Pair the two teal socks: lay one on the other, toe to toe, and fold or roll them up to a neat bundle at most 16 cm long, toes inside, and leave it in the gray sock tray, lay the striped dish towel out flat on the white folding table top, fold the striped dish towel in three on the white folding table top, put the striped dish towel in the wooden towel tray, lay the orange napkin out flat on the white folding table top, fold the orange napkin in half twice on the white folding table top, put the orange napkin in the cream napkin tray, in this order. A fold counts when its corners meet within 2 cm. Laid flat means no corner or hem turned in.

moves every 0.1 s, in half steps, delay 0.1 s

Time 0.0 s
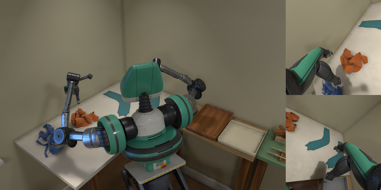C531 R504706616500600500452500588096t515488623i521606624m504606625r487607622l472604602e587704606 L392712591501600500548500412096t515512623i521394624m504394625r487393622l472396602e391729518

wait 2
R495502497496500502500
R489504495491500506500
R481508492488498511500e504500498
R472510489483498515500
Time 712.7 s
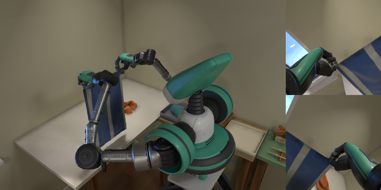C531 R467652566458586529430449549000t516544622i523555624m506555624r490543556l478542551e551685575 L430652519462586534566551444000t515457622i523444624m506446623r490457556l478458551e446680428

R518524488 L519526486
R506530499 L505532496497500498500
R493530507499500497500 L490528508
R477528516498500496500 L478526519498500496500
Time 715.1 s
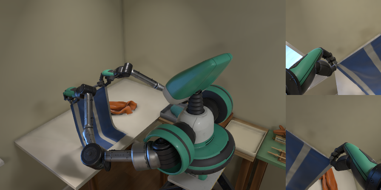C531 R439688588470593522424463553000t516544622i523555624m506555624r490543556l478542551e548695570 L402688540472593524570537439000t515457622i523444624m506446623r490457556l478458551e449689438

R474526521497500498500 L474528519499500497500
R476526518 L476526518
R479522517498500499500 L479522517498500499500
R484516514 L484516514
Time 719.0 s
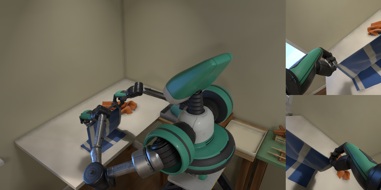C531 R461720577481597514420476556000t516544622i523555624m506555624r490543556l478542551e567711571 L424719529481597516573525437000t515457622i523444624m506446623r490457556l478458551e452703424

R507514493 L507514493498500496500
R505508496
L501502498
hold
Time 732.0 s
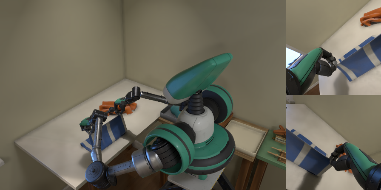C531 R462734578493600505419491559000t516544622i523555624m506555624r490543556l478542551e567713569 L424734531494600506573509432000t515457622i523444624m506446623r490457556l478458551e454706428

R483512515498500496500 L483512515498500496500
R483514515498500496500 L484514514496500495500
R484514514496500495500 L484514514496500495500
R485514512496500495500 L484514514497500498500
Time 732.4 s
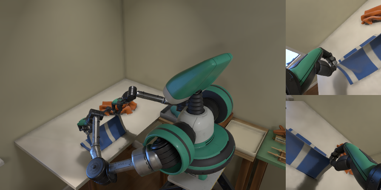C531 R458737581496600503419495559000t516544622i523555624m506555624r490543556l478542551e562712568 L420737534497600503573504432000t515457622i523444624m506446623r490457556l478458551e454705433

R485514512498500496500 L484514514497500498500
R484514514498500496500 L485514512496500495500
R485516512496500495500 L485516512496500495500
R485518512496500495500 L485516512498500496500
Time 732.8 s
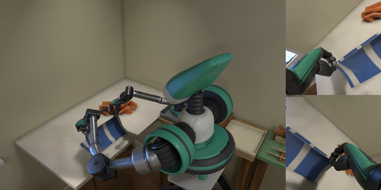C531 R454740584500600501419500559000t516544622i523555624m506555624r490543556l478542551e558711567 L416740537501600500573500432000t515457622i523444624m506446623r490457556l478458551e454704439

R486516510498500496500 L486516510497500498500
R489514510498500496500 L487516508497498498500
R492512509 L493512507497500498500
R494508506498500499500 L494508506498500499500
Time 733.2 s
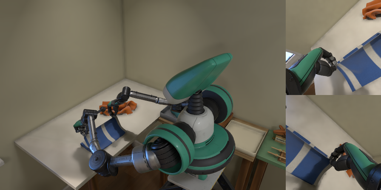C531 R451744586504600498419505559000t516544622i523555624m506555624r490543556l478542551e553710565 L413744539503600497574496432000t515457622i523444624m506446623r490457556l478458551e455704443

hold
hold
hold
R500500500
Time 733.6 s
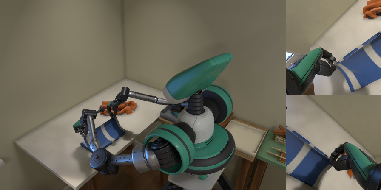C531 R451745587505600497419505559000t516544622i523555624m506555624r490543556l478542551e552709565 L413745540504600497574495432000t515457622i523444624m506446623r490457556l478458551e456704445

R498502503 L499502502
R495506504498500499500 L495506504499500497500
R488510507498502496500 L490510508496500495500
R485516509496502495500 L486514510494500494500
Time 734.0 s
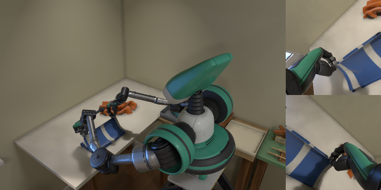C531 R449747588506600496420507559000t516544622i523555624m506555624r490543556l478542551e550708564 L412746541506600495573493433000t515457622i523444624m506446623r490457556l478458551e456703447

R485518512494500494500 L488520511494500494500
R485518512494500494500 L486520510496500495500
R485518512497500493500 L486520510496500495500
R486520510497500493500 L488520511496498495500
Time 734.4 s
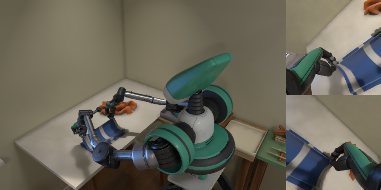C531 R447750590510599492420513559000t516544622i523555624m506555624r490543556l478542551e545706562 L409750543510599492573487433000t515457622i523444624m506446623r490457556l478458551e457702452

R488522511496500495500 L488520511494498494500
R488522511494500494500 L489522510494500494500
R488520511495502492500 L485520512494500494500
R490518508495502492500 L482518512494500494500
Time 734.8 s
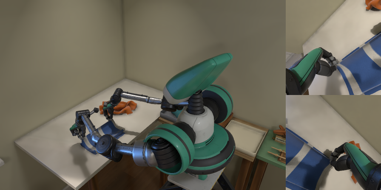C531 R444756592516598488421520558000t516544622i523555624m506555624r490543556l478542551e536700557 L406756545516598487572480434000t515457622i523444624m506446623r490457556l478458551e462696465

R492516505495500492500 L491514506494500494500e551434588
R495512504496500495500 L501510498495500497500e537454557
R498506503499500497500e468460472 L507506497
L499500497
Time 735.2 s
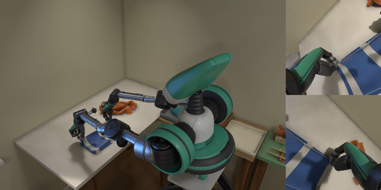C531 R443759593520597485422525558000t516544622i523555624m506555624r490543556l478542551e529693552 L405758546519597484571475435000t515457622i523444624m506446623r490457556l478458551e469687477

R498498499
R501502498500500500500
hold
hold
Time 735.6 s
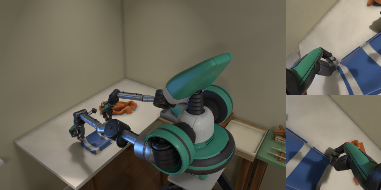C531 R443759593521597485422525558000t516544622i523555624m506555624r490543556l478542551e527690549 L405758546519597484572476435000t515457622i523444624m506446623r490457556l478458551e469687476

R500498500
hold
Rt500501499i500499499m500500499r500499502l500499501 Lt501499500i500501500m500499500r500501501l500501501
Rt500490501i501508501m500508501r500497504l501498505 Lt500510502i500493501m500491502r500502504l500501503
Rt499481502i501514501m500514501r500498508 Lt500518502i501487501m500485502r500502508l501503506
Rt499480502i500514501m500513501r500499505l501498507 Lt499518502m500486501r500501505l501501505
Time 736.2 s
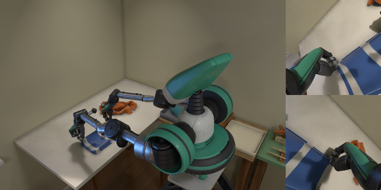C531 R443759593520597485422525558000t516543622i523556624m506557624r490542558l478541552e527690550 L405758546519597484572476435000t516458622i523443625m506444624r490458557l478459552e469687476

Rt499487501m500508501r500500503 Li500492500
Ri500503500r500500502 Li500497500r500500502l500500502
Rt500499500r500500502 Lt500502500
Rr500500502 Lr500500502l500500502
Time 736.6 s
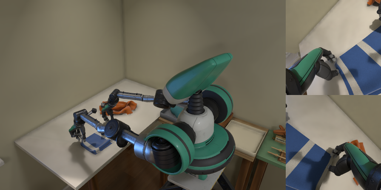C531 R443759593520597485422525558031t515524624i523570625m506570625r490540563l479539559e527690550 L405758546519597484572476435030t515475624i524430625m506430625r490459563l479460557e469687476

R500498500r500500502 L500498500r500500502
R496490502502500504500 L493490503502500504500e476524470
R497482501505500508500 L496482502507500507500l501500501
R503480499506500509500 L503486495507500507500
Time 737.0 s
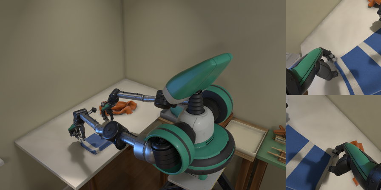C531 R442757594519597487422523558031t515524624i524570625m506570625r490540566l479539559e528692551 L404756546516598486572478434031t515476624i524430625m506430625r490459566l478460559e467689474

R502476497510500511500 L500478496508500510500
R501470498512500515500 L500468500511500512500
R503468499511498517500 L500466500513500513500
R502478501 L498478499509500508500
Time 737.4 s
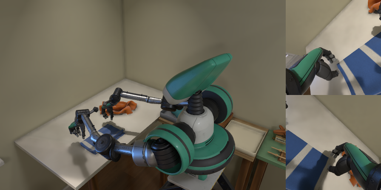C531 R442752594509599494420511559031t515524624i524570625m506570625r490540566l479539559e538701558 L404751546508599493574489433031t515476624i524430625m506430625r490459566l479461560e459697460

R500492500501500503500
L500500500
hold
hold
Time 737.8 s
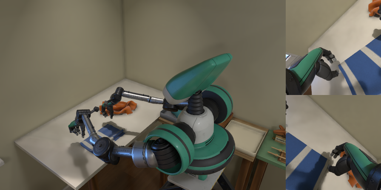C531 R442750594506600496420508559031t515524624i524570625m506570625r490540566l479539559e541703560 L404750546506600495574493433031t515476624i524430625m506430625r490459566l479461560e458698456

R510500488t500496500i500504500m500504500e515504510 L513498492t500504500i500496500m500497500
R522500476t500495500i500505500m500505500 L528500482t500505500i500495500m500495500
R532502469 L542502472t500505500
R539504461 L550502468
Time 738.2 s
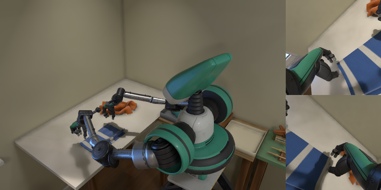C531 R445750590506600496420507559039t515520624i524574625m506574625r490540566l479539559e544705562 L408750544506600496574493433038t515480624i524426625m506426625r490459566l479461560e457700453

R542506461500498500500 L551506466500500500500
R544508462 L551508466500500500500
R541510462 L548510467
R540512464 L546512470
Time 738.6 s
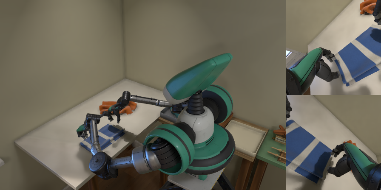C531 R454752582506600496419507559041t515519624i524575625m506575625r490540566l479539559e555712565 L419751537505600496574494433041t515481624i524425625m506425625r490459566l479461560e455706441

R539516466 L543514471
R538518467 L541516470
R535522472 L536522471
R531526477 L530526476
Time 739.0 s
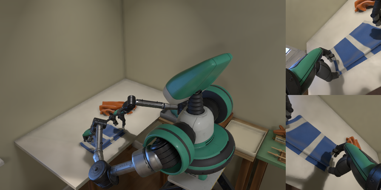C531 R462755575506600496419507558041t515519624i524575625m506575625r490540566l479539559e563716566 L428755530505600496574494433041t515481624i524425625m506425625r490459566l479461560e456709432

R524524482 L524524485
R517518489 L517520489
R509510494
L501502498
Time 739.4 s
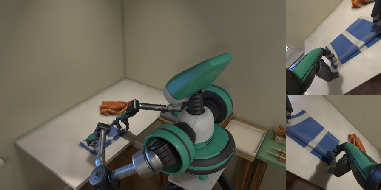C531 R467760572506600496419507559041t515519624i524575625m506575625r490540566l479539559e569719565 L433759527505600496574493433041t515481624i524425625m506425625r490459566l479461560e457712428

hold
hold
R500502500 L501502498
R503504499 L503506499
R504508498 L504510498
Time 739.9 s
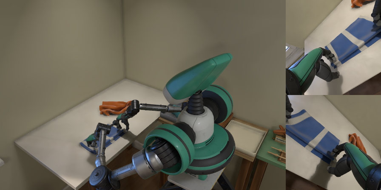C531 R467760572506600496419507558041t515519624i524575625m506575625r490540566l479539559e569719565 L432760527505600496574493433041t515481624i524425625m506425625r490459566l479461560e457712427

R504508498 L505510496500498500500
R507508497 L503510495
R508508495 L503510495
R508506495 L505508496
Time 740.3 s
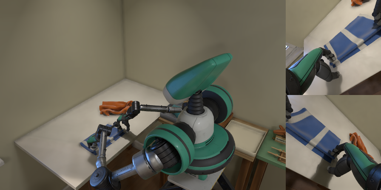C531 R468762571506600496419507558041t515519624i524575625m506575625r490540566l479539559e570720565 L433762526506600496574493434041t515481624i524425625m506425625r490459566l479461560e458713427

R506506494 L508504495
R507504493 L508504495
R510504492 L507506493
R509504494 L506506494
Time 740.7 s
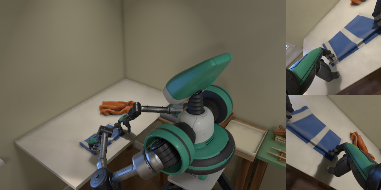C531 R470763570506600496419507558041t515519624i524575625m506575625r490540566l479539559e572721565 L435763525505600496574493434041t515481624i524425625m506425625r490459566l479461560e458714426

R507506493 L506506494
R506506494 L505506496
R506504494 L503504495
R505504496 L502502497
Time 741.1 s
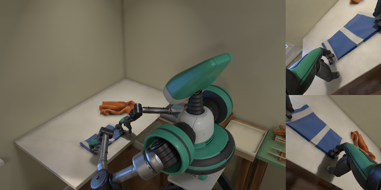C531 R471765568506600496419507558041t515519624i524575625m506575625r490540566l479539559e574722564 L436765524505600496574493434041t515481624i524425625m506425625r490459566l479461560e459714424

L501502498
R503502499 L503502499
hold
hold
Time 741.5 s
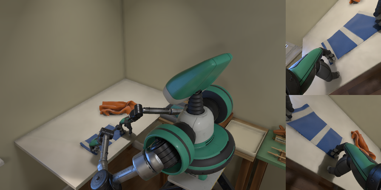C531 R472765568506600496419507558041t515519624i524575625m506575625r490540566l479539559e574722564 L436765524505600496574493434041t515481624i524425625m506425625r490459566l479461560e459715424

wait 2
R500488500502500501500 L500490500
R498478499502502504500e500490507 L500478500501502503500
R496470502502506504500 L497468501501508503500
R493466503501506503500 L496464502502512501500
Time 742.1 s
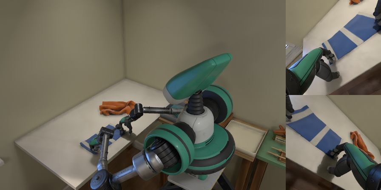C531 R472763568505600497419506559041t515519624i524575625m506575625r490540566l479539559e574721565 L436763524505600496574494433041t515481624i524425625m506425625r490459566l479461560e459714424

R486468500502508501500 L492468502502514501500
R480472501502508501500 L488474504502514501500
R480480501502506501500 L487480506502512501500
R484484502502504501500 L490484505502508501500e491486499
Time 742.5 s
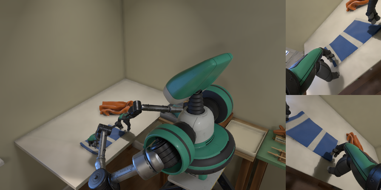C531 R469757568503600498423504564041t515519624i524575625m506575625r490540566l479539559e571720565 L435757524503600497567495426041t515481624i524425625m506425625r490459566l479461560e457711423

R493492500
R498496499500502500500
hold
hold
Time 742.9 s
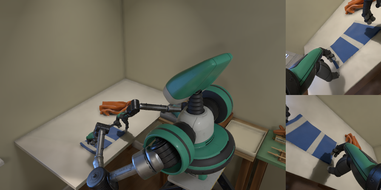C531 R467755569503600498424503565041t515519624i524575625m506575625r490540566l479539559e568719565 L433755525503600497565496424041t515481624i524425625m506425625r490459566l479461560e456709423

R500500500
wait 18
R500514500 L498512503
R499526502 L494526506
R499534502 L495532504
